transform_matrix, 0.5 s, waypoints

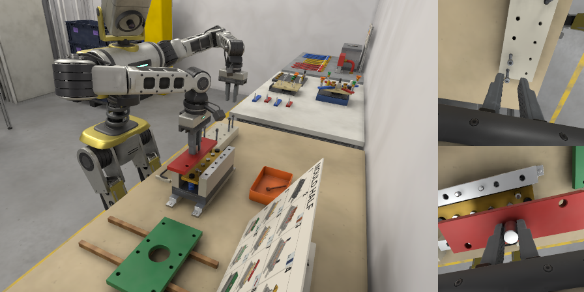R 438 -143 1022, 0 0 -100, 7 -100 0, 19. L 351 283 1045, 0 0 -100, -100 -3 0, 22. Base. Camera 832 -778 1436, -39 79 -47, 88 47 6
right matrix: 0.998 0.066 -0.003 0.438 0.066 -0.998 0.000 -0.143 -0.003 0.000 -1.000 1.022; gripper: 0.019
left matrix: 0.029 -1.000 0.001 0.351 -1.000 -0.029 0.005 0.283 -0.005 -0.001 -1.000 1.045; gripper: 0.022
base: 0.000 0.000 0.000

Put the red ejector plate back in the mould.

right matrix: 0.998 0.067 0.000 0.447 0.067 -0.998 0.003 -0.087 0.000 -0.003 -1.000 1.021; gripper: 0.008
left matrix: 0.029 -1.000 -0.001 0.351 -1.000 -0.029 0.005 0.283 -0.005 0.000 -1.000 1.046
